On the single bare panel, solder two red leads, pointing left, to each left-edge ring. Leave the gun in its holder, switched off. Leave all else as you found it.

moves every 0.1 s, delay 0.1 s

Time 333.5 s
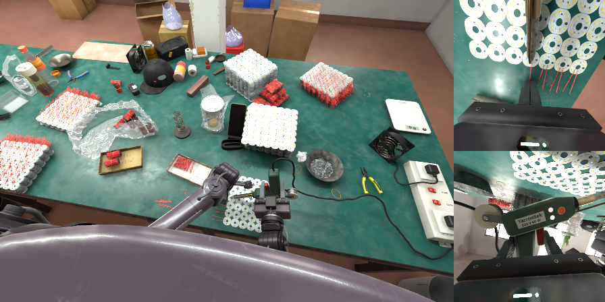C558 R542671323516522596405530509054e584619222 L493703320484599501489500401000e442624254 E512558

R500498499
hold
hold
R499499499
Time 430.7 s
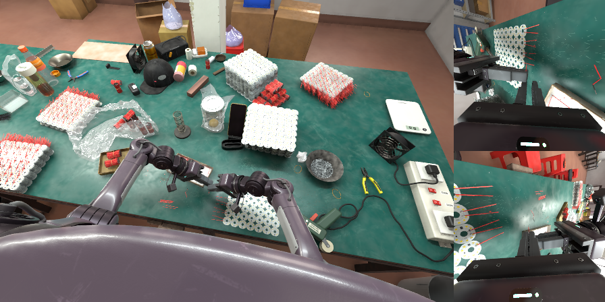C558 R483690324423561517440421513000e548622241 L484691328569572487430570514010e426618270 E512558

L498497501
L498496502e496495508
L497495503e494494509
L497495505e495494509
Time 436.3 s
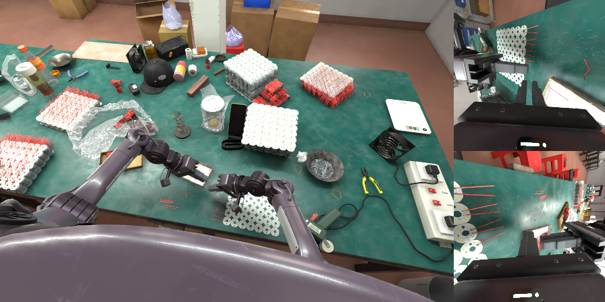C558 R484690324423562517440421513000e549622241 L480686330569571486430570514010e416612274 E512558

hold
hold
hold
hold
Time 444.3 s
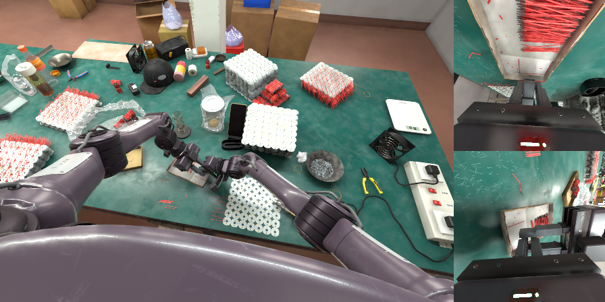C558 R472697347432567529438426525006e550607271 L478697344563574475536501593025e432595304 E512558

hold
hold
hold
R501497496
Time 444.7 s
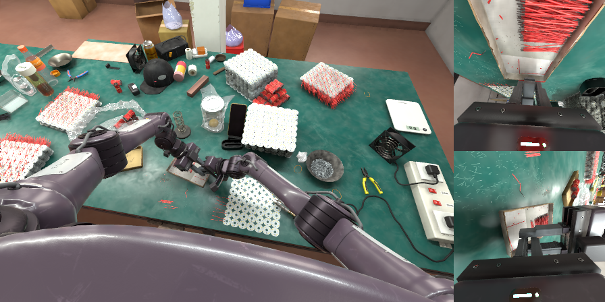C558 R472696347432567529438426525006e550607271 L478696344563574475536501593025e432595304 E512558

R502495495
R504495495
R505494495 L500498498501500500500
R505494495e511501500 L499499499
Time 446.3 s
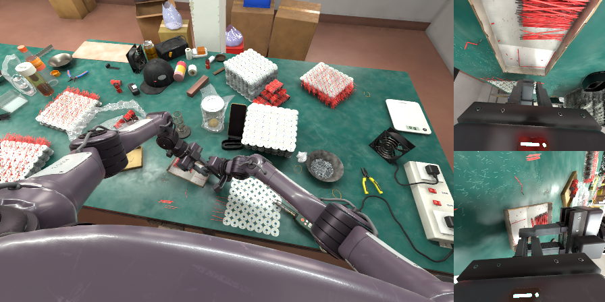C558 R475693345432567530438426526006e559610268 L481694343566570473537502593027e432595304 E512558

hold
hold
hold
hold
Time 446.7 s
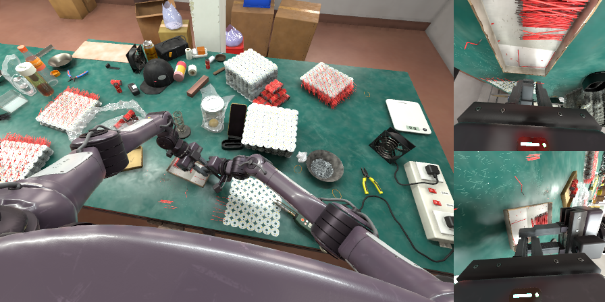C558 R475693345432567530438426526006e559610268 L481694343566570473537502593027e433595304 E512558

hold
hold
hold
hold
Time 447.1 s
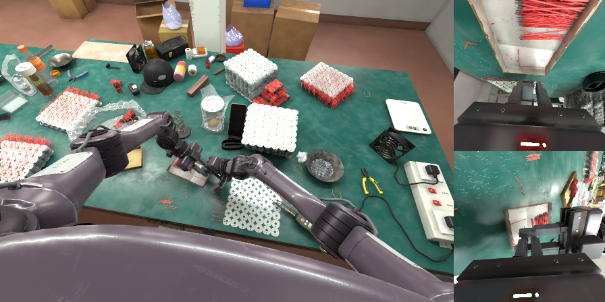C558 R475693345432567530438426526006e559610268 L481694343566570473537502593027e433595304 E512558

hold
hold
hold
hold
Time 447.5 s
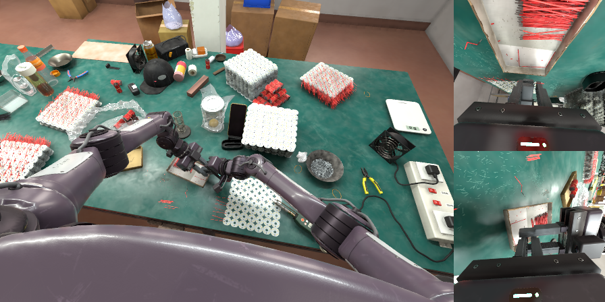C558 R475693345432567530438426526007e559610268 L481694343566570473537502593027e433595304 E512558

hold
hold
hold
hold
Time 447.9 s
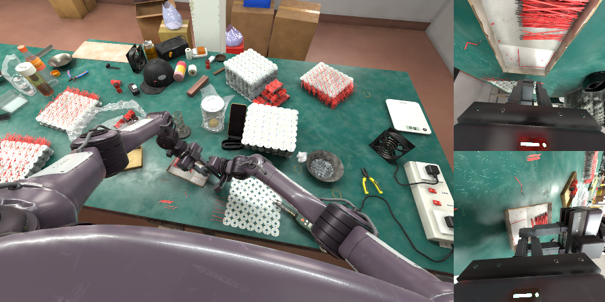C558 R475693345432567530438426525007e559610268 L481694343566570473537502593027e433595304 E512558

hold
hold
hold
hold
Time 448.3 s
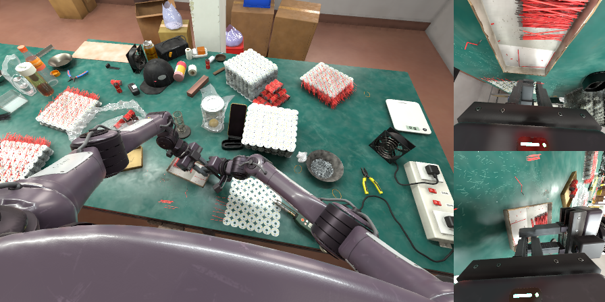C558 R475693345432567530438426525007e559610268 L481694343566570473537502593027e433595304 E512558

hold
hold
hold
R507491494
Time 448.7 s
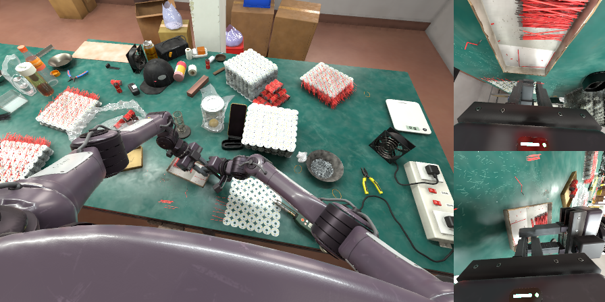C558 R475693345432567530438426526007e559610268 L481694343566570473537502593027e433595304 E512558

R508490493
R509489493
R509488492 L486508503503499505500
R509487492
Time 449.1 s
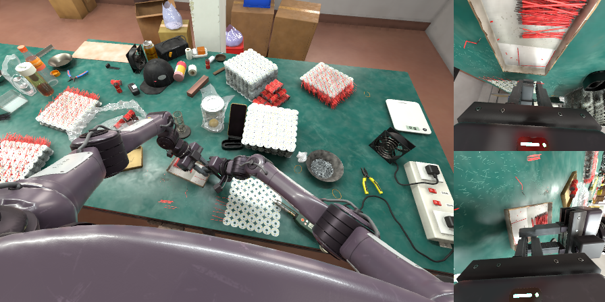C558 R476693345432567530438426526007e561610267 L482694343566570472537501593027e433595304 E512558

R509486493
R509485493
R510485493
hold
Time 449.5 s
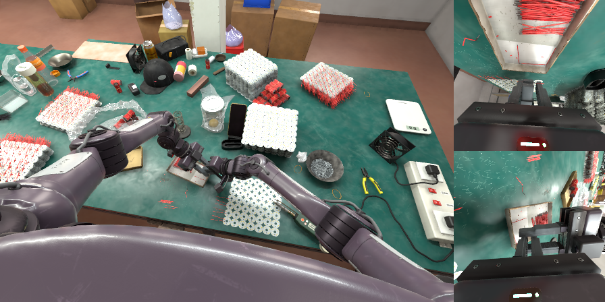C558 R477692345433567530438426526007e561610267 L483693343566570472538501593027e432595304 E512558

hold
hold
hold
hold
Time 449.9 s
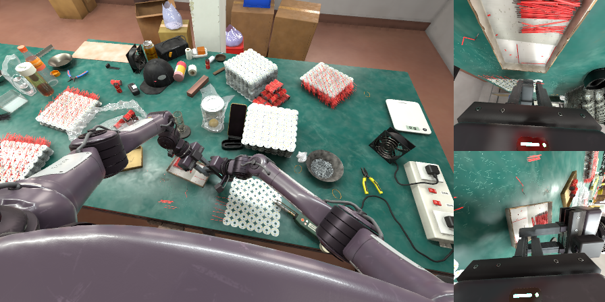C558 R477692345433567530438426526007e562610267 L483693343566569472538501593027e432595304 E512558

hold
hold
hold
hold
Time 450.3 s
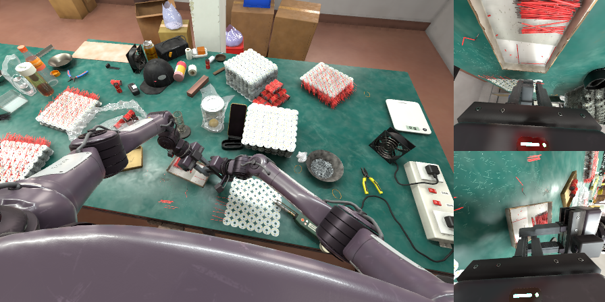C558 R477692345433567530438426526007e562610267 L483693343566569472538501593027e432595304 E512558

hold
hold
hold
hold
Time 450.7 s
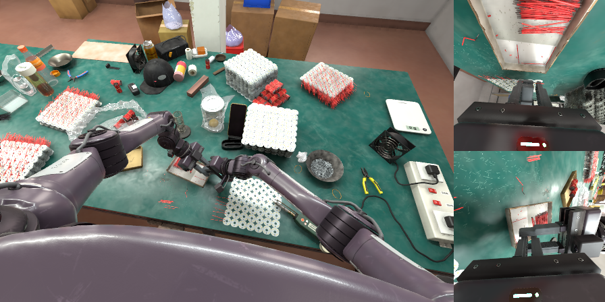C558 R477692345433567530438426526007e562610267 L483693343566570472538501593027e432595304 E512558

hold
hold
hold
hold
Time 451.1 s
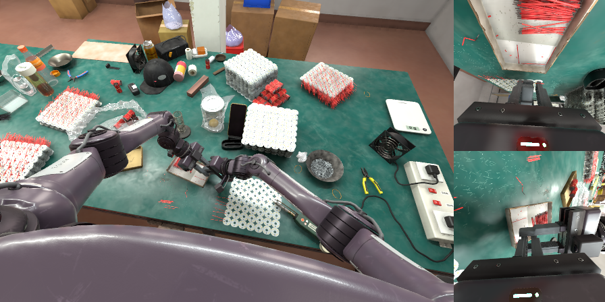C558 R477692345433567530438426526007e562610267 L483693343566569472537501593027e432595304 E512558

hold
hold
hold
hold
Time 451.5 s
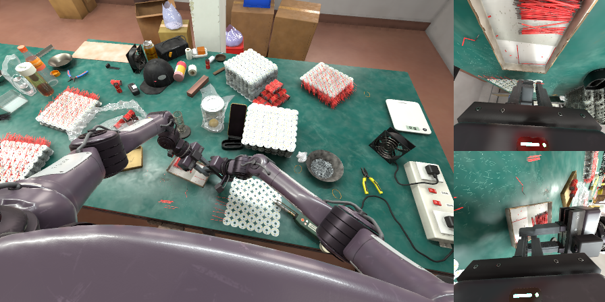C558 R477692345433567530438426526007e562610267 L483693343566570472538501593027e432595304 E512558

hold
hold
L481511505500495507500
R507488493 L481510505497492508500e506499503
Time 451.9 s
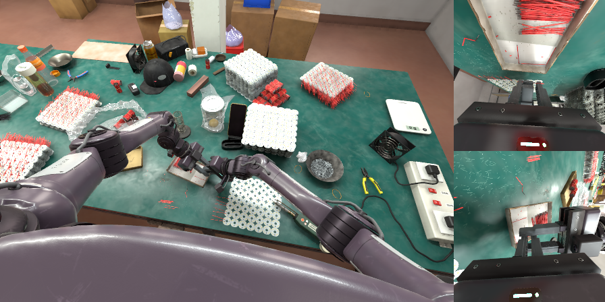C558 R477692345433567530438426526007e562610267 L483693343566570472537501593027e432595304 E512558

R507489493 L482510505496491509500e505499502
R507490493 L483510506496491509500e509498503
L483509506496490508500e512498503
R507489493 L484508506497491508500e512499503
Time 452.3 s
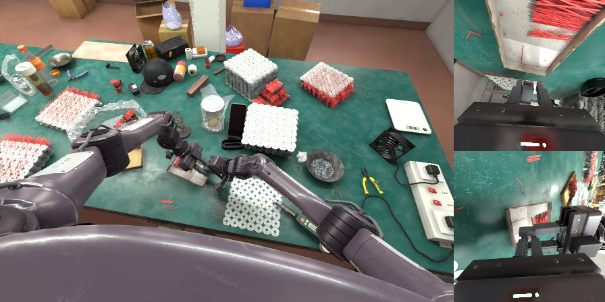C558 R477692345432567530438426526007e562610267 L482693343566570472528512595030e434595305 E512558

L484508505499494508490
L485508505501496506500
hold
L484507505
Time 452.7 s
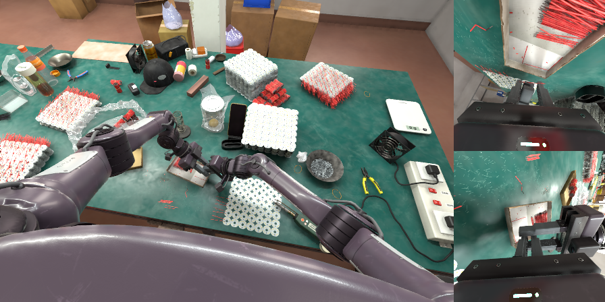C558 R477692345432567530438426526007e562610267 L482694343566570473521518596032e436595305 E512558

L484507505503498505494
hold
hold
L485507505503499505504
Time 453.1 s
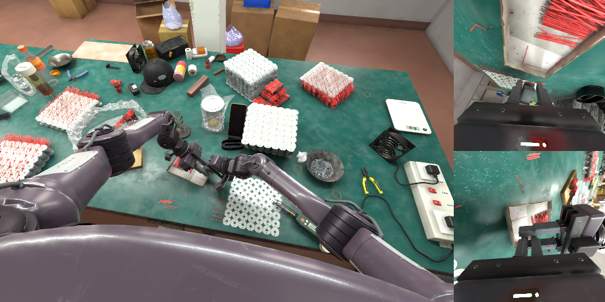C558 R477692346433567531438426526006e562610267 L482694343566570473520518596029e436595305 E512558

L485507505503499505490
L485507505503498505493
hold
hold
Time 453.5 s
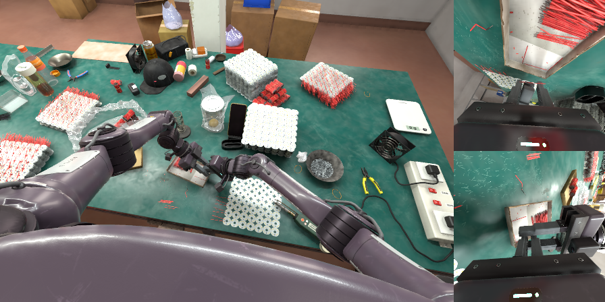C558 R477692345433567531438426526006e562610267 L482694343566570472520519596031e437595305 E512558

hold
hold
hold
hold
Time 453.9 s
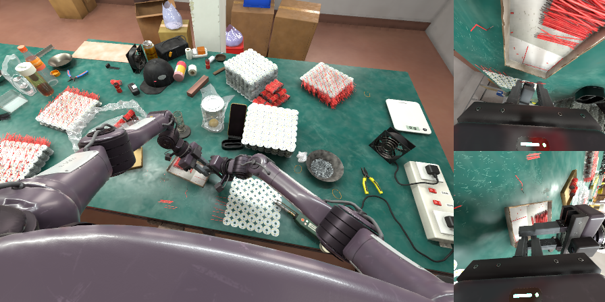C558 R477692345433567531438426526006e562610267 L482694343566570472520519596031e437595305 E512558

hold
hold
hold
hold
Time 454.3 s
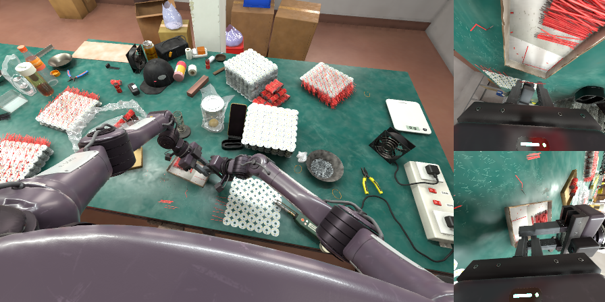C558 R477692346433567531438426526006e562610267 L482694343566570472520519596031e437595305 E512558

hold
hold
hold
hold
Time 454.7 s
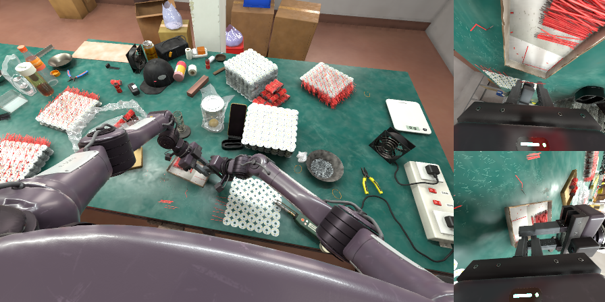C558 R477692346433567531438426526006e562610267 L482694343566570472520519596031e437595305 E512558

L491503504503499503500
hold
hold
hold
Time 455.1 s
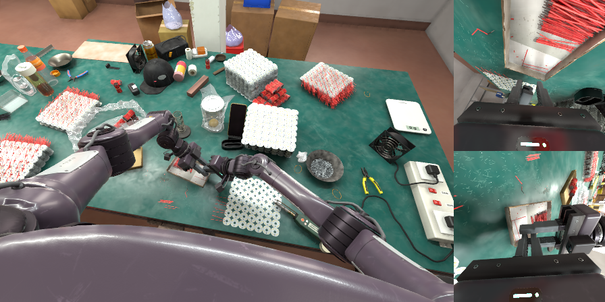C558 R478691345433567531438426526006e563611266 L481695344564571473520519596030e436595305 E512558

L490504503503499503504
hold
hold
L490503503
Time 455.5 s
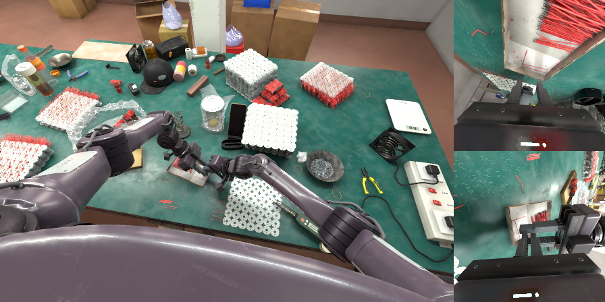C558 R478691345433567531438426526006e563611266 L480695344564572473520518596029e436595305 E512558

hold
R504494492 L491503503503500502500
R503495493 L491503502506503500500
R502495493 L491502502509506499500
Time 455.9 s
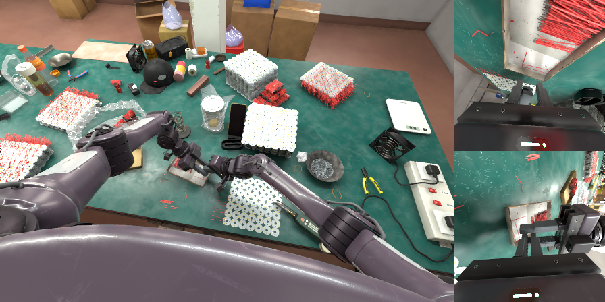C558 R478691345433567531438426526006e563611266 L480695344564572473520518596029e436595305 E512558

R502496494 L492502501509508499500
R501497494 L492501501509508499500
L496499500509508498500
L498498499508508498500
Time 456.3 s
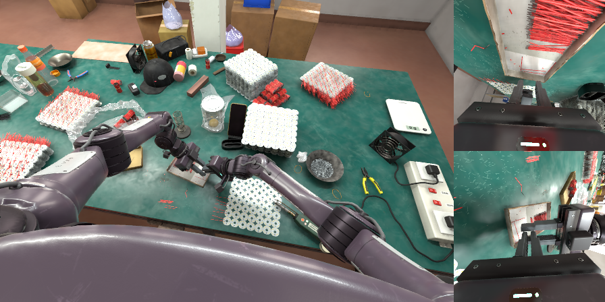C558 R477691345432567531438426526006e563611266 L478696344563573474532506595025e434595305 E512558

L499498496507508497500
L500498496506507498500
hold
hold
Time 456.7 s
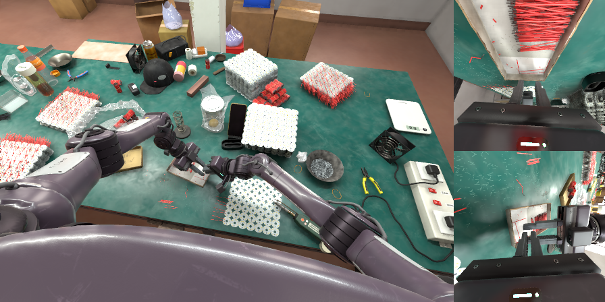C558 R478691344432567529438426525006e564611266 L477696344563573474543495590023e430594304 E512558

L501498498501500500500
hold
hold
L501498497
